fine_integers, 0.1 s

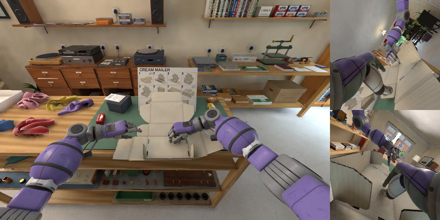R 545 -41 869, 1 38 -92, 2 92 38, 0, tips 15 36 124, 16 58 125, 6 44 74, -10 40 66. L 553 146 913, 43 -57 -70, 0 78 -63, 33, tips 15 -14 124, 15 -80 125, 6 -44 74, -10 -40 66. Base. Head 0 38. Camera 152 1 1370, 79 0 -61, 0 -100 0
54457,-4058,86905,256,30787,6105,0,1521,3630,12358,1577,5841,12521,626,4356,7438,-1006,4034,6614,55295,14561,91290,-2074,25620,-9038,3335,1482,-1358,12403,1523,-8033,12503,633,-4354,7433,-1008,-4004,6596,0,0,0,12,6635

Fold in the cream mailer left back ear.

54442,-4493,85878,278,30841,5949,2721,945,936,12616,1547,5899,12532,623,4332,7365,-1005,4034,6624,58801,15607,90108,-1365,24060,-8425,3297,1496,-1366,12400,1526,-8035,12501,633,-4351,7468,-997,-4006,6568,0,1,0,-9,6635
